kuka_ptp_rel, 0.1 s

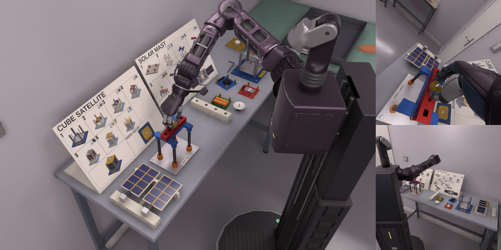R joints 118 51 -133 120 83 -28 19, 452 -113 186, 0 0 -100, 62 79 0, 22, tips 12 22 104, 20 56 105, 6 58 106, -8 33 51, -18 33 46. Torso joints 736. Base. Camera 347 788 1099, 4 -70 -71, -100 -6 0

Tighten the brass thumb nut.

PTP_REL {A1 -3.28, A2 0.55, A3 4.34, A4 2.26, A5 -7.32, A6 -6.89, A7 12.50}
GRIP(7.3)
SET_little({little_x -0.1, little_y 0.1, little_z -1.0})
